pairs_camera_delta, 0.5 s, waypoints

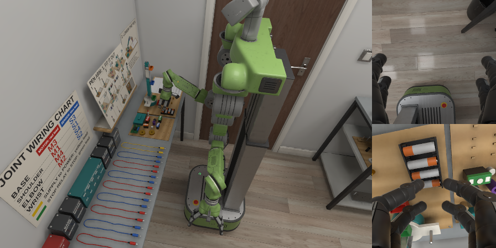R -154 -126 1554, -20 67 72, -30 65 -69, 25, tips 18 -21 146, 18 20 147, -18 19 146, -18 -19 146. L 93 471 1033, -12 90 42, -97 -20 15, 126, tips 18 74 147, 18 -74 147, -18 -74 147, -18 74 147. Base. Camera 1082, 4 -71 -71

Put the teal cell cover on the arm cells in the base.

R: position x=-89 y=+1 z=-65 rotation rx=-7.9 ry=+29.1 rz=+27.4 grip=+1 thumb thumb_x=+0 thumb_y=+0 thumb_z=+1 index index_x=+0 index_y=+0 index_z=+0 middle middle_x=+0 middle_y=+1 middle_z=+0 ring ring_x=+0 ring_y=-1 ring_z=+0 | L: position x=-1 y=+0 z=+0 rotation rx=+0.1 ry=+0.0 rz=+0.0 | base forward=+0 left=+0 turn_left=+0.0
